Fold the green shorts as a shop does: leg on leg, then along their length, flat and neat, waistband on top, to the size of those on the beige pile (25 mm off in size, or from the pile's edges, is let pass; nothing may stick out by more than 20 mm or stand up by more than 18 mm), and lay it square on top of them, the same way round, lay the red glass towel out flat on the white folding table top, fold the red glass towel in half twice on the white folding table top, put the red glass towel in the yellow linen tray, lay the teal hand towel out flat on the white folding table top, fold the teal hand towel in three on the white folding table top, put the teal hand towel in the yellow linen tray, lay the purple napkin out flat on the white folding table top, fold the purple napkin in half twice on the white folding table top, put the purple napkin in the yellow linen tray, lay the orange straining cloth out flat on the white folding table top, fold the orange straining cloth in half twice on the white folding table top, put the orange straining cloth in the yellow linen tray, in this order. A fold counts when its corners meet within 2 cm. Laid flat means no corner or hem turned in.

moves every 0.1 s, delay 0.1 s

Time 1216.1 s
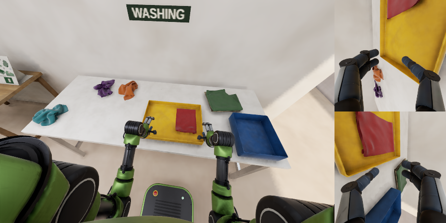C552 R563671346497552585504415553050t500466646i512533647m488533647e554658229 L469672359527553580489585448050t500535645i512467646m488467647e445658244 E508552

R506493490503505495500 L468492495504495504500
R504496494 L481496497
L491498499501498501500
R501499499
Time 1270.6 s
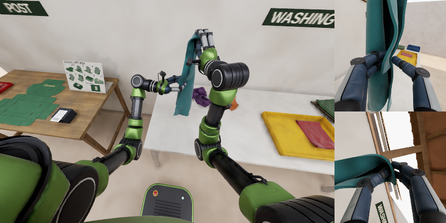C551 R529542379481460590509408461000t500494646i512510648m488509647e544631300 L520596378595500531531500405007t500512643i512488645m488488645e451641303 E508552

Lt500502501i500499501m500499501
Lt500502501i500499501m500499501
Li500499501
hold
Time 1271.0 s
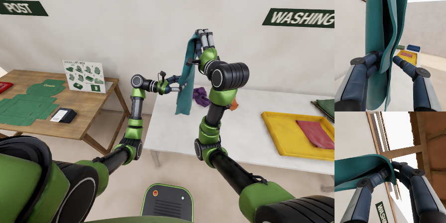C551 R529542379481460590509408461000t500494646i512510648m488509647e544631300 L520596378595500531531500405011t500514644i512486646m488486646e451641303 E508552

hold
Lt500501501
hold
hold
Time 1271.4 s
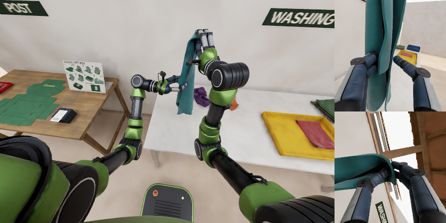C551 R529542379481460590509408461000t500494646i512510648m488509647e544631300 L520596378595500531531500405013t500515645i512485646m488486646e451641303 E508552

hold
hold
L501499497i500499500m500499501
L501498496t500502500i500498500m500497501
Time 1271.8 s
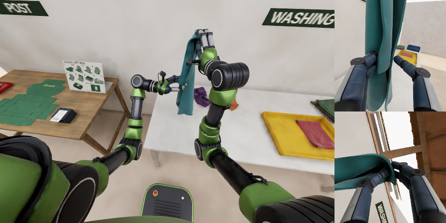C551 R529542379481460590509408461000t500494646i512510648m488509647e544631300 L520596378595500531531500405013t500516645i512485646m488486646e451641303 E508552

L501498494t500506500i500494500m500493500
L501498492t500504500i500496500m500496500
L501499491t500507500i500493500m500493500
L500499491501500500500t500504500i500496500m500496500
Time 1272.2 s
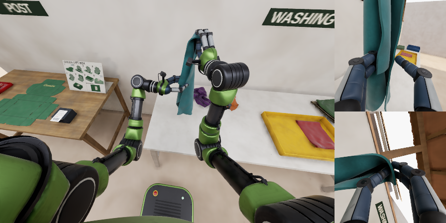C551 R529542379481460590509408461000t500494646i512510648m488509647e544631300 L520596376595500531531500405022t500520645i512481646m488481646e451641303 E508552

L498499492t500504500i500496500m500495500
L497499494
L495499495i500498500
L494499496
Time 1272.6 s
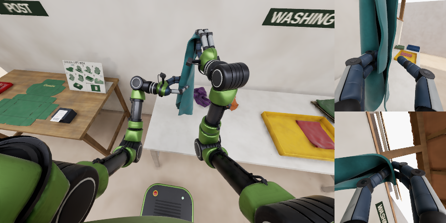C551 R529542379481460590509408461000t500494646i512510648m488509647e544631300 L520596374595500531531500405031t500525646i512477647m488476646e451643301 E508552

L494499497
L495499498
hold
hold
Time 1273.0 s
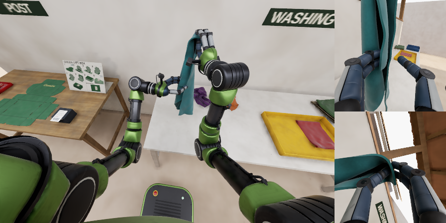C551 R529542379481460590509408461000t500494646i512510648m488509647e544631300 L518595373595500531531500405032t500525646i512476647m488476647e450643300 E508552

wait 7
Lt500499500i500501500m500501500
L501500498
L502500498t500496500i500504500m500504500
L503499496500501501500t500495500i500505500m500505500
L503499495t500495500i500505500
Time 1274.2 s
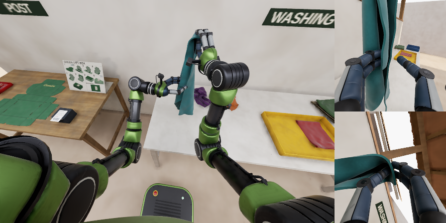C551 R529542379481460590509408461000t500494646i512510648m488509647e544631300 L518596373595500531531500405028t500523646i512478647m488478647e450643300 E508552

L501499495t500495500i500505500m500505500
Lt500498500i500501500m500501500
L499499497t500494498i500504499m500505499
L499499498t500498500i500501500m500501500
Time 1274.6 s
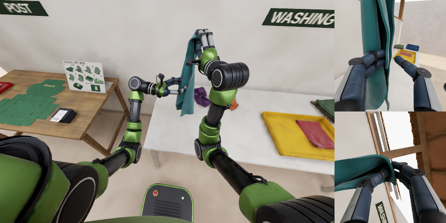C551 R529542379481460590509408461000t500494646i512510648m488509647e544631300 L518596372595501530530501405019t500518645i512482647m488482646e450643300 E508552

Lt500494498i500505499m500505499
Lt500499500i500501500m500501500
Lt500502501
Li500499501m500499501
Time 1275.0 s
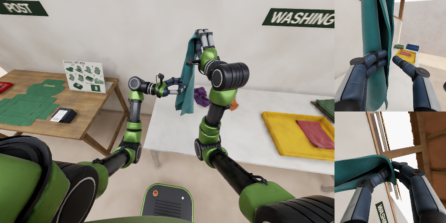C551 R529542379481460590509408461000t500494646i512510648m488509647e544631300 L518596372595501530530500405011t500514644i512485646m488485646e450643300 E508552

hold
hold
hold
hold
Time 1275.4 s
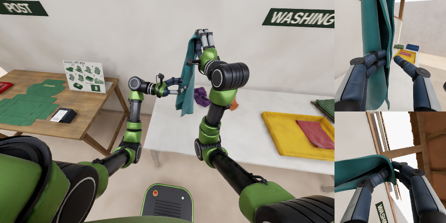C551 R529542379481460590509408461000t500494646i512510648m488509647e544631300 L518596372595501530530501405016t500517646i512484647m488484647e450643300 E508552

hold
hold
hold
hold
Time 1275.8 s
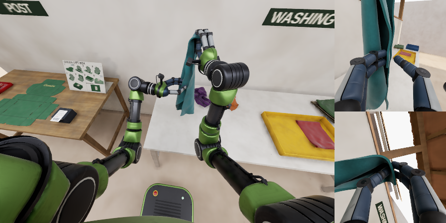C551 R529542379481460590509408461000t500494646i512510648m488509647e544631300 L518596372595501530530501405016t500517646i512484647m488484647e450643300 E508552

hold
hold
hold
hold
hold
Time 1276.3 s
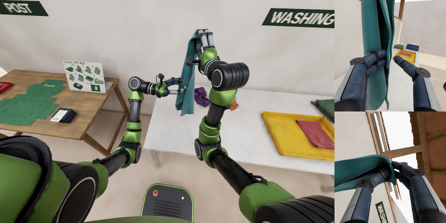C551 R529542379481460590509408461000t500494646i512510648m488509647e544631300 L518596372595501530530501405016t500517646i512484647m488484647e450643300 E508552

hold
hold
hold
hold
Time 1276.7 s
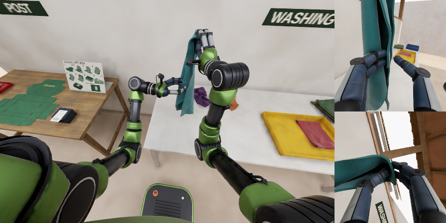C551 R529542379481460590509408461000t500494646i512510648m488509647e544631300 L518596372595501530530501405016t500517646i512484647m488484647e450643300 E508552

hold
hold
hold
hold
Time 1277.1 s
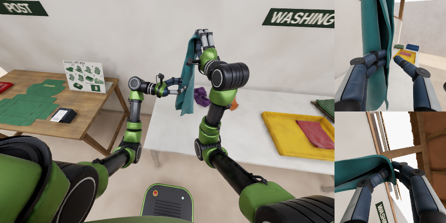C551 R529542379481460590509408461000t500494646i512510648m488509647e544631300 L518596372595501530530501405016t500517646i512484647m488484647e450643300 E508552

hold
L501499499
L502499499i500501500m500501500
L504499498
L505499498t500495500i500505500m500505500
L504499499500499499500t500497499i500503499m500502499
L502499501t500493497i500505498m500505498
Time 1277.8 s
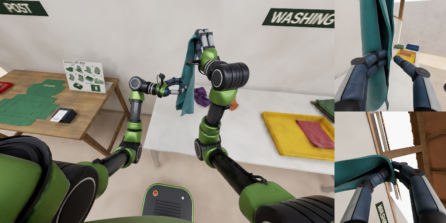C551 R529542379481460590509408461000t500494646i512510648m488509647e544631300 L519595372595501530530501405012t500515646i512486647m488486647e451643300 E508552

Lt500495500i500506500m500505500
L500499501t500497501i500504501
Li500503501
Lt500496500i500505500m500505500
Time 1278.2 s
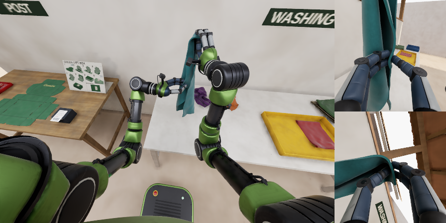C551 R529542379481460590509408461000t500494646i512510648m488509647e544631300 L519595373595500531531500405002t500510645i512491647m488491647e451643300 E508552

Lt500495500i500506500m500505500
Lt500495500i500506500m500506500
Lt500494499i500507499m500506499
Lt500495498i500505498m500504498
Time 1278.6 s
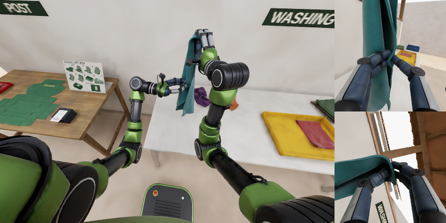C551 R529542379481460590509408461000t500494646i512510648m488509647e544631300 L519595373595500531531500405000t500509647i512493648m488494648e451643300 E508552

Lt500490496i500510496m500508497
Lt500485493i500513494m500511495
Lt500483492i500515493m500513494
hold
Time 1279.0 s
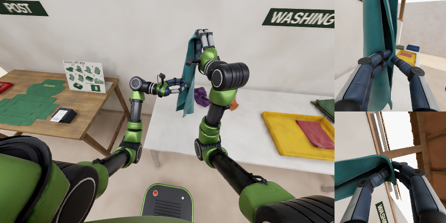C551 R529542379481460590509408461000t500494646i512510648m488509647e544631300 L519595373595500531531500405000t500508647i512494648m488495647e451643300 E508552

hold
hold
hold
hold
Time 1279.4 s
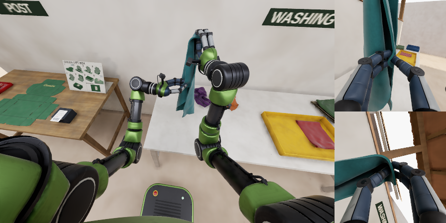C551 R529542379481460590509408461000t500494646i512510648m488509647e544631300 L519595373595500531531500405000t500508647i512494648m488496647e451643300 E508552

hold
hold
hold
hold
hold
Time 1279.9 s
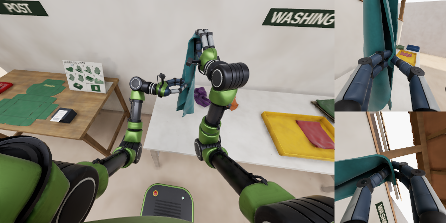C551 R529542379481460590509408461000t500494646i512510648m488509647e544631300 L519595373595500531531500405000t500508647i512494648m488496647e451643300 E508552

hold
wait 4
R500500499 L497498498501499501500
R500501499 L493496497503498502500
R500502498 L489494497506496502500
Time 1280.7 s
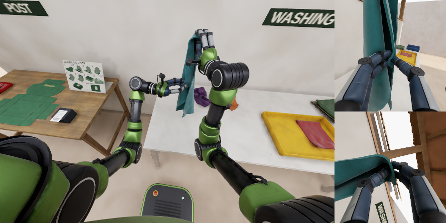C551 R529542379481460590509408461000t500494646i512510648m488509647e544631300 L519595373595500532532501405000t500508647i512494648m488496647e451643300 E508552

R500502498499501500500 L486493496508494503500
R500502498 L484493497510493504500
R500503498499501499500 L485492498510492504500
R501503498499501499500 L486493500510493504500
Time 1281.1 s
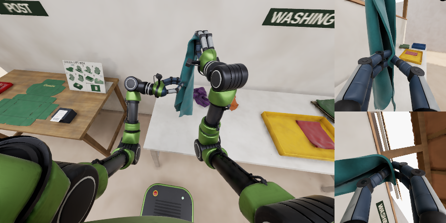C551 R529543379481461590509408462000t500494646i512510648m488509647e544632300 L514593372592500538538511408000t500508646i512494648m488496647e449644299 E508552

R501503499499502500500 L487493501510493505500
R501503499499503500500 L487493502510493505500
R500503500499503500500 L487492502510493505500
R500503500498502500500 L488492503510494505500
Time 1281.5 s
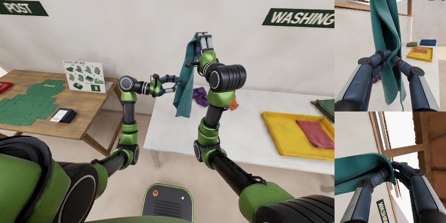C551 R529544379483462591507407463000t500494646i512510648m488509647e543632299 L509591373589500546545524414000t500508646i512494648m488496647e447644298 E508552

R500503500498502500500 L488492504510494506500
R500503500498502500500 L489493504510494506500
R500503500499503499500 L489493504509493505500
R501504500499503499500 L489493505510493505500
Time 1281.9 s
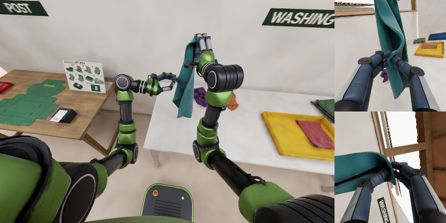C551 R529546380486464592506407465000t500494646i512510648m488509647e543632299 L505588375585500553549537421000t500507646i512494648m488496647e446644299 E508552

R501504501499503500500 L489492505510493505500
R501504501498502500500 L490492505510493505500
R500504501498502500500 L490493505509493505500
R500504501498502500500 L491493505509493506500
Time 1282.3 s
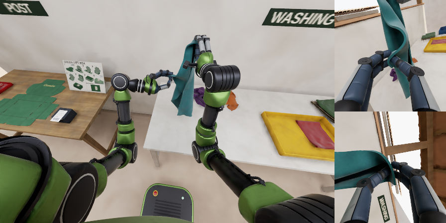C551 R529547381488466593504406466000t500494646i512510648m488509647e541632298 L501586378580498560553549431000t500507646i512494648m488496647e445644300 E508552

R500504501499503500500 L491493505509493506500
R501504501498503500500 L491492504509493506500
R501504501 L491492504508493507500m500511495
R501504501498502500500 L492493504508492507500
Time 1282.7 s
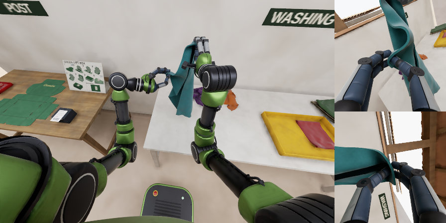C551 R529549382491468594503405468000t500494646i512510648m488509647e540632298 L497584380575497566554560441000t500507646i512494648m488496647e445643300 E508552

R501505501498503500500 L492493504507492507500
R501505501498503500500 L492493504507492507500
R501506501498503500500 L492492505507492507500
R500506502498502500500 L493492505508492508500
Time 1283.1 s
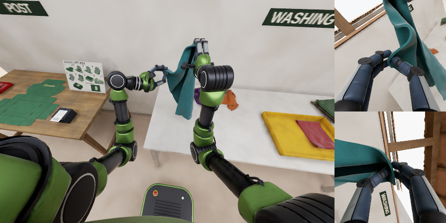C551 R530551383494470595502404470000t500494646i512510648m488509647e539633298 L494581382569497572554569452000t500507646i512494648m488496647e445642302 E508552

R500506502498502500500 L493492505507492508500
R501506503498502500500 L493492505507492508500
R501506503498503500500 L493492505507492507500
R501506503498503500500 L493492506507492507500
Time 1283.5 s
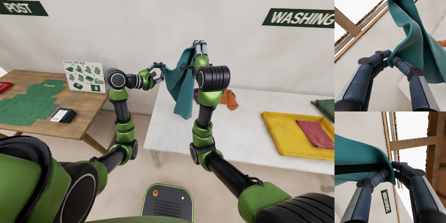C551 R530554384497473596501404473000t500494646i512510648m488509647e539633297 L491579385562497578551578463000t500507646i512494648m488496647e446641303 E508552

R501506502498503500500 L493493506507492507500
R501506503498502500500 L494493506508492507500
R500506503498502500500 L494493506508492507500
R500506504498502500500 L494493506507492507500
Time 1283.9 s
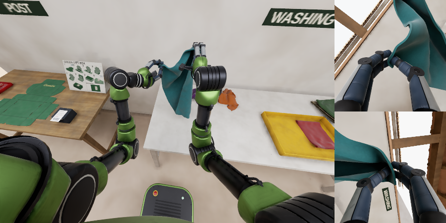C551 R530556386500475597500403475000t500494646i512510648m488509647e538633297 L488577388555494584547585475000t500507646i512494648m488496647e447641304 E508552

R501506504498503500500 L494493506507492507500
R501506504498503500500 L494493507507492508500
R501506504498503500500 L494493507507492508500
R501506504498502500500 L494493508506492508500
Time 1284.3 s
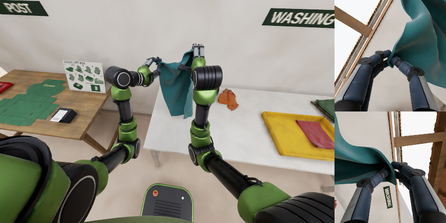C551 R530559388503478597500402478000t500494646i512510648m488509647e537633296 L486574391547492588540590487000t500507646i512494648m488496647e449640305 E508552

R501506505498502500500 L494494508506491508500
R501506506498502500500 L495494509505491509500
R501506507498503500500 L495494509504491509500
R501506507498503500500 L495494511504492509500
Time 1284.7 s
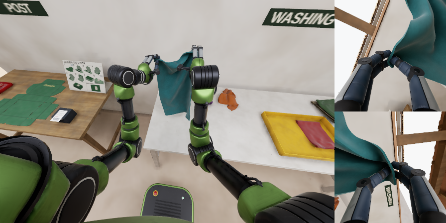C551 R530561390505480598499402480000t500494646i512510648m488509647e537633296 L483572394539490592532595497000t500507646i512494648m488496647e451639306 E508552

R501506508498503500500 L495494512504492509500
R501506509499503500500 L495494512504492509500
R501506509499503500500 L495494512504491509500
R502507509498503500500 L496494513504491509500
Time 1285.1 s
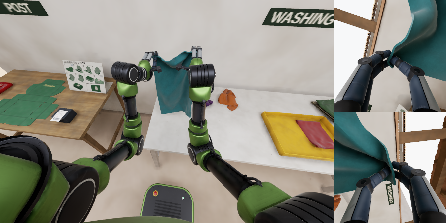C551 R531564394509482598498402482000t500494646i512510648m488509647e536632297 L481571399531490594521598504000t500507646i512494648m488496647e454637308 E508552

R502506509 L497494514504491509500
R502506510498502501500 L497495514504492509500
R501507511498503501500 L497495514504492509500
R501505510 L497496512503493508500
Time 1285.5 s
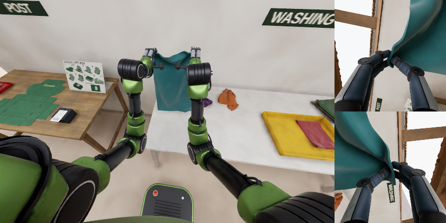C551 R531566397512485598498401485000t500494646i512510648m488509647e536632297 L480569404523488597510599510000t500507646i512494648m488496647e457635310 E508552

R500504507499502500500 L498496509503494506500
R501501503
hold
hold
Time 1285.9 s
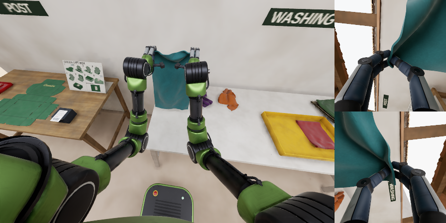C551 R531568400514486598498401486000t500494646i512510648m488509647e536631298 L479568408518486597502599513000t500507646i512494648m488496647e459634311 E508552

hold
hold
hold
hold
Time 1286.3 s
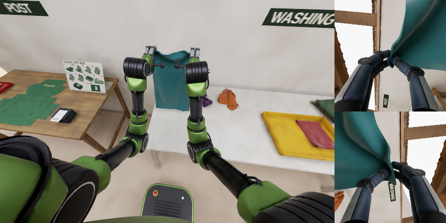C551 R531568400514486598498401486000t500494646i512510648m488509647e536631298 L479568408517486598502599514000t500507646i512494648m488496647e459634311 E508552

hold
hold
hold
hold
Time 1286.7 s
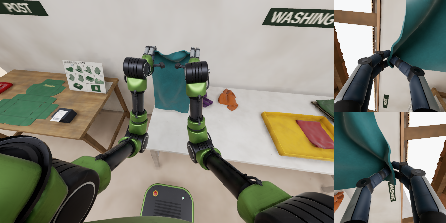C551 R531568400514486598498401486000t500494646i512510648m488509647e536631298 L479568408517486598502599513000t500507646i512494648m488496647e459634311 E508552

hold
hold
hold
hold
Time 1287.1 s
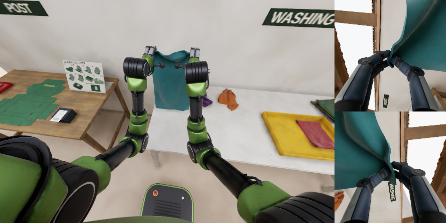C551 R531568400514486598498401486000t500494646i512510648m488509647e536631298 L479568408517486598502599513000t500507646i512494648m488496647e459634311 E508552

hold
hold
hold
hold
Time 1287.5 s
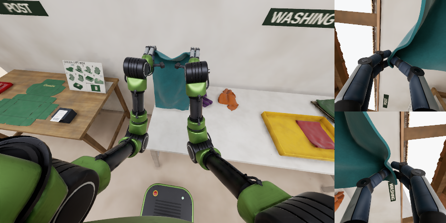C551 R531568400514486598498401486000t500494646i512510648m488509647e536631298 L479568408517486598502599513000t500507646i512494648m488496647e459634311 E508552

hold
hold
hold
hold
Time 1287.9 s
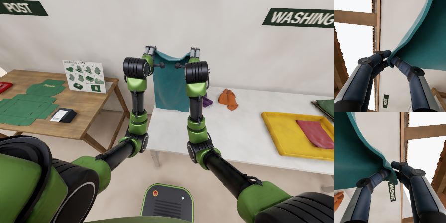C551 R531568400514486598498401486000t500494646i512510648m488509647e536631298 L479568408517486598502599513000t500507646i512494648m488496647e459634311 E508552

hold
hold
hold
hold
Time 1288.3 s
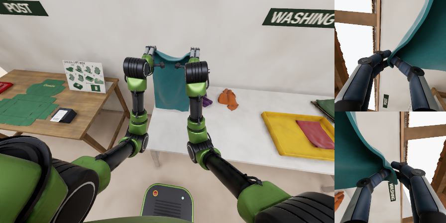C551 R531568400514486598498401486000t500494646i512510648m488509647e536631298 L479568408517486598502599513000t500507646i512494648m488496647e459634311 E508552

hold
hold
hold
hold
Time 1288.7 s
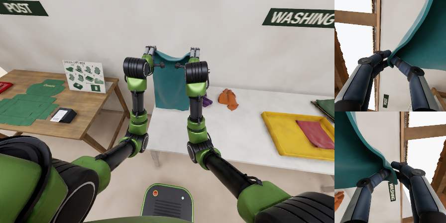C551 R531568400514486598498401486000t500494646i512510648m488509647e536631298 L479568408517486598502599513000t500507646i512494648m488496647e459634311 E508552

hold
hold
hold
hold
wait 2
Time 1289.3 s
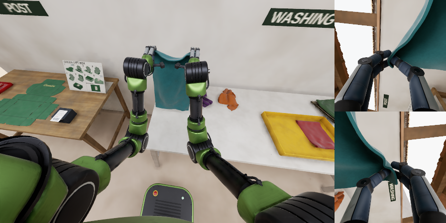C551 R531568400514486598498401486000t500494646i512510648m488509647e536631298 L479568408517486598502599513000t500507646i512494648m488496647e459634311 E508552

hold
hold
hold
hold
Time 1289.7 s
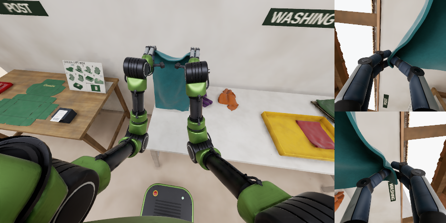C551 R531568400514486598498401486000t500494646i512510648m488509647e536631298 L479568408517486598502599513000t500507646i512494648m488496647e459634311 E508552

hold
hold
R501499503 L500499503
R502499509 L499499509499500500500
R504500517499501500500 L499499517
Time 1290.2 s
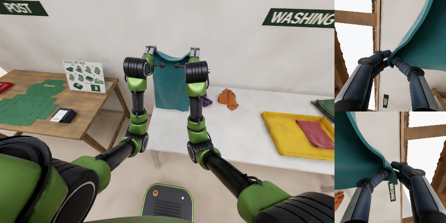C551 R531568401514486598498401486000t500494646i512510648m488509647e536631299 L479568408517486598502599513000t500507646i512494648m488496647e459634311 E508552

R505500522498501500500 L499500523498500501500
R506500525497501500500 L500500526498500501500
R506500526 L500500527498500501500
R505501526498501501500 L500500527498501500500
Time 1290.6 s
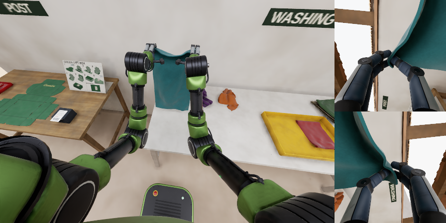C551 R533568409515489598498401489000t500494646i512510648m488509647e536627302 L478568417518489598502599511000t500507646i512494648m488496647e459631315 E508552

R505501526498501501500 L499500526497501500500
R505501525498501501500 L499500526
R505502525497501500500 L500502526498500501500
R505502526 L501502526498500501500
